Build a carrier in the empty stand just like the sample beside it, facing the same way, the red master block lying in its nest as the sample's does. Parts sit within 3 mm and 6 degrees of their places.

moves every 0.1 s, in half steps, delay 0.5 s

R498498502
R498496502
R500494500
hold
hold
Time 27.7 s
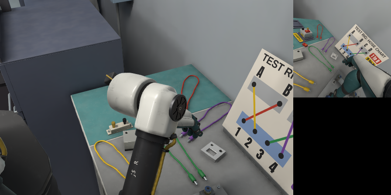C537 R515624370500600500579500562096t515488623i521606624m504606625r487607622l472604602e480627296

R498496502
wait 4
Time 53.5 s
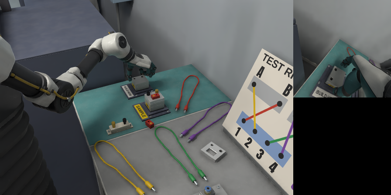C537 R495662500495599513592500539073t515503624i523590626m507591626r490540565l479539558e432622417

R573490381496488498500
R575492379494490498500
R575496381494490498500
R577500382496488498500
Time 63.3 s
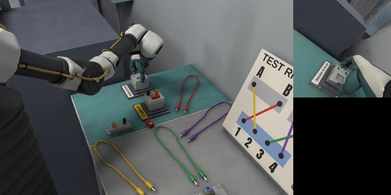C537 R492665503500600500460500592044t513517624i523576625m507576625r490543556l479542551e455610420

Rt499496500i500505500m501505500
Rt500489500i500513500m500512500r500498504l500498503
Rt501490500i500510500m499510500r500497504l500499503
Rr500499503l501497504
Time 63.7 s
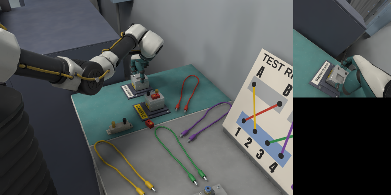C537 R492665503500600500460500592046t514516624i524577625m506577625r490543556l479542551e455610420

Rr500498504l501498503
Rl501499503
R498492498r500499503l500500502
R496472498r500500502
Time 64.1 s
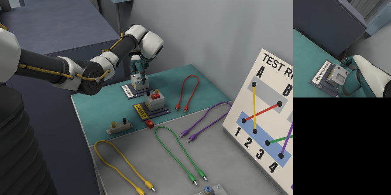C537 R493665503500600500460500592064t514508625i524587625m507587626r490542559l478541553e455610420

R495450492500500498500r500500502l500500501
R487442467l500500501
R479446436r500501501l500500501
R469456407
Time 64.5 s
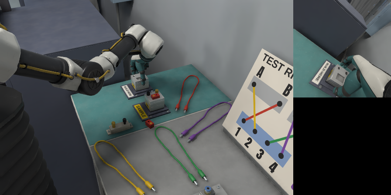C537 R492665503500600500460500592072t515503624i524590625m506590625r490540563l479539557e455610420

R462466389
R455478376
R456486372
R456492372
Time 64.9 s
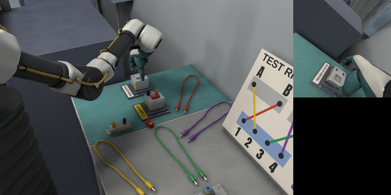C537 R491657500501600500461500592072t515503624i524590625m506590625r490540565l479539559e455612417

R456496372
R456502372
R456508374500502502500
R457518382
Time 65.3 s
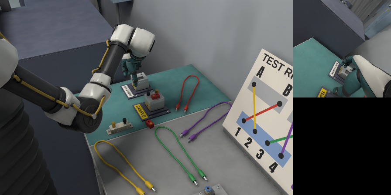C537 R484651476501600500461500592072t515503624i524590625m506590625r490540566l479539559e455627391

R462528397
R471536428
R483540463
R493532489
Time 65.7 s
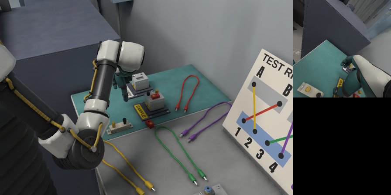C537 R477652455501600500461500592072t515503624i524590625m506590625r490540566l479539559e459628368

R498518502
hold
hold
hold
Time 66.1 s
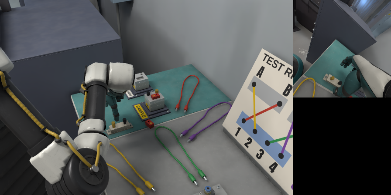C537 R470657437501600500461500592072t515503624i524590625m506590625r490540566l479539559e466616340

hold
hold
hold
R498498504
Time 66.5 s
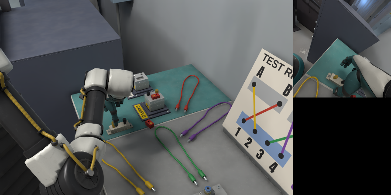C537 R470661437500600500461500592072t515503624i524590625m506590625r490540566l479539559e464617338

hold
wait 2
Ri500501500
Rt500499500i499503500m500495499
Rt500494500i496508500m499478491
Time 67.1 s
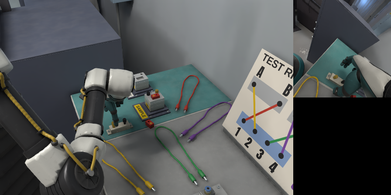C537 R470661437500600500461500592072t515503624i524590625m506590625r490540566l479539559e464618338

Rt501489500i494510500m499458469
Rt501487499i494511499m500462456
Ri495508498
Rt500496499m501495483
Rm500498493
Rm500500495
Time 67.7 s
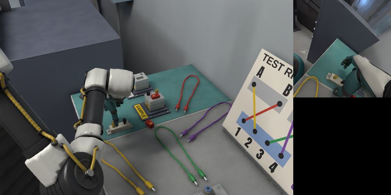C537 R470661437500600500461500592071t515499624i521596625m506574619r490540566l479539559e463618339

R500500502t500505501i500494501
R500512504t500511501i500488501
R500526504t500513501i500490500
R500536504t500512500i500494499
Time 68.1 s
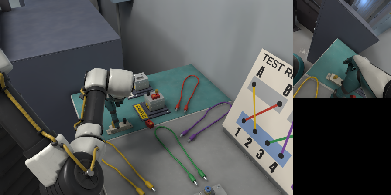C537 R470661437500600500461500592070t515489623i515604624m506544579r490540566l479539559e463618339

R500538504498500500500t500512500i500492499
R498532502t500512500i500489500
R498524502t500512500i500489500
R498512502t500510500i500488500
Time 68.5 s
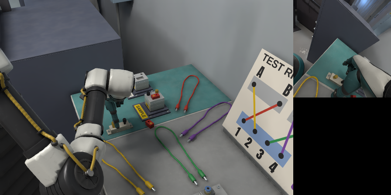C537 R470661437500600500461500592061t515494624i515596627m506544574r490540566l479539559e463618339

Rt500509500i500488500
Rt500509500i500489500
Rt500509500i500494500
Rt500502499i500496499
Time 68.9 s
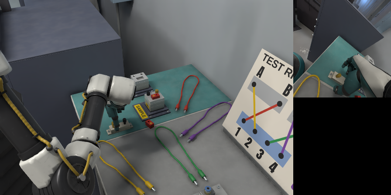C537 R470669437500600499461501592036t515511625i515582626m506544574r490540566l479539559e456624341

Rt500506498i501491498m500500498r500500499l500501499
Rt500504500i500495500m501500500r500500501l500501500
Rt500502501m500500501r500500501l500500501
Rt500501501i500498501m500500501
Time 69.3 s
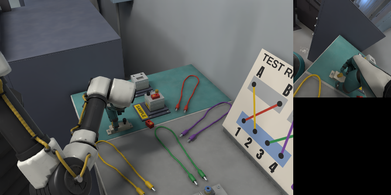C537 R470670438500600499461501592020t515522625i515569626m506543574r490540566l479539559e456624342

Rt499504500i500495500
Rt500505500i501495500
Rt500505500i500498500
Rt500505500i500500499
